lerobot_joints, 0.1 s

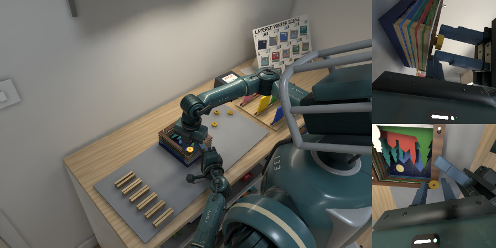R joints 86 18 -91 91 -93 89 -33, 456 -25 901, 0 -1 -100, -96 -27 1, 35. L joints 18 18 -64 112 -44 -40 -25, 444 -74 895, 85 -52 -5, 4 -3 100, 0. Torso joints 363. Base. Camera 9 515 1694, 48 -55 -69, -73 -68 3
{"right_j1.pos": 86.5, "right_j2.pos": 17.6, "right_j3.pos": -90.7, "right_j4.pos": 90.6, "right_j5.pos": -93.3, "right_j6.pos": 89.0, "right_j7.pos": -32.5, "right_grip.pos": 32, "left_j1.pos": 17.8, "left_j2.pos": 17.7, "left_j3.pos": -63.7, "left_j4.pos": 112.2, "left_j5.pos": -44.4, "left_j6.pos": -40.4, "left_j7.pos": -24.7, "left_grip.pos": 0, "t1.pos": 363.0, "forward.pos": 0.0, "left.pos": 0.0, "turn_left.pos": 0.0}

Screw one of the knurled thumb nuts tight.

{"right_j1.pos": 86.5, "right_j2.pos": 17.5, "right_j3.pos": -90.7, "right_j4.pos": 90.5, "right_j5.pos": -93.3, "right_j6.pos": 89.0, "right_j7.pos": -32.6, "right_grip.pos": 30, "left_j1.pos": 18.0, "left_j2.pos": 17.8, "left_j3.pos": -64.0, "left_j4.pos": 111.9, "left_j5.pos": -43.3, "left_j6.pos": -40.9, "left_j7.pos": -25.1, "left_grip.pos": 0, "t1.pos": 362.7, "forward.pos": 0.0, "left.pos": 0.0, "turn_left.pos": 0.0}
